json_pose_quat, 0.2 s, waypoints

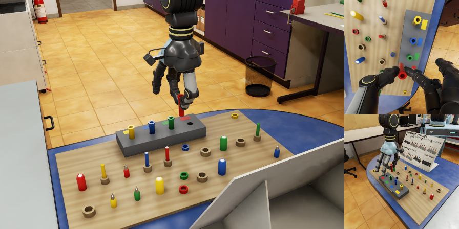R 649 -343 149, 4 -3 -100, 84 -54 4, 10, tips 0 -17 175, 30 94 176, 0 16 177, -30 99 175. Camera 254 378 566, 44 -75 -49, -87 -49 -3
{"arm": {"position": [0.649, -0.343, 0.149], "rotation": [0.020, 0.877, 0.480, 0.009], "gripper": 0.010, "thumb": [0.000, -0.017, 0.175], "index": [0.030, 0.094, 0.176], "middle": [0.000, 0.016, 0.177], "ring": [-0.030, 0.099, 0.175]}}

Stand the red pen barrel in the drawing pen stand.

{"arm": {"position": [0.645, -0.382, 0.142], "rotation": [0.021, 0.894, 0.447, 0.011], "gripper": 0.000, "thumb": [0.000, -0.008, 0.172], "index": [0.030, 0.095, 0.176], "middle": [0.000, 0.003, 0.172]}}
